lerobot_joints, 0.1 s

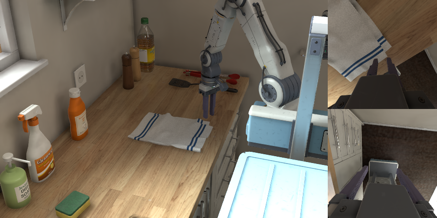R joints -36 22 107 0 52 36, 607 54 1109, 0 0 -100, 0 -100 0, 80. L joints 58 29 132 -1 19 1, 447 455 975, 0 0 -100, 86 -52 0, 24. Torso joints 813. Camera -1005 106 1850, 81 30 -50, 34 -94 -2
{"right_j1.pos": -36.2, "right_j2.pos": 21.6, "right_j3.pos": 106.8, "right_j4.pos": 0.0, "right_j5.pos": 51.5, "right_j6.pos": 36.2, "right_grip.pos": 100, "left_j1.pos": 58.1, "left_j2.pos": 29.1, "left_j3.pos": 132.2, "left_j4.pos": -0.6, "left_j5.pos": 18.9, "left_j6.pos": 1.3, "left_grip.pos": 30, "t1.pos": 813.2}

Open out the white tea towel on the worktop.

{"right_j1.pos": -36.2, "right_j2.pos": 21.6, "right_j3.pos": 106.8, "right_j4.pos": 0.0, "right_j5.pos": 51.6, "right_j6.pos": 36.2, "right_grip.pos": 100, "left_j1.pos": 56.9, "left_j2.pos": 31.8, "left_j3.pos": 132.0, "left_j4.pos": -0.5, "left_j5.pos": 16.4, "left_j6.pos": 5.3, "left_grip.pos": 30, "t1.pos": 813.2}
